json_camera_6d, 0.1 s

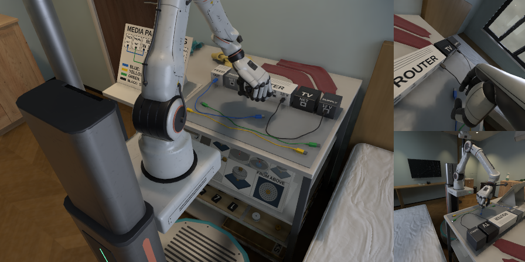R 230 -129 1234, 0 75 66, 87 32 -37, 10, tips 24 44 154, 25 90 157, 9 61 105, -14 57 94, -30 56 85. Base. Camera 797, -8 -76 -65
{"arm": {"position": [0.230, -0.129, 1.234], "rotation": [0.493, -0.574, 0.653, 0.870, 0.322, -0.374], "gripper": 0.010, "thumb": [0.024, 0.044, 0.154], "index": [0.025, 0.090, 0.157], "middle": [0.009, 0.061, 0.105], "ring": [-0.014, 0.057, 0.094], "little": [-0.030, 0.056, 0.085]}, "base": [0.000, 0.000, 0.000]}

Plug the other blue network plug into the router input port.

{"arm": {"position": [0.234, -0.124, 1.230], "rotation": [0.623, -0.523, 0.582, 0.782, 0.405, -0.474], "gripper": 0.010, "thumb": [0.024, 0.044, 0.155], "index": [0.024, 0.089, 0.156], "middle": [0.009, 0.061, 0.105], "ring": [-0.014, 0.057, 0.094], "little": [-0.030, 0.056, 0.085]}, "base": [0.000, 0.000, 0.000]}
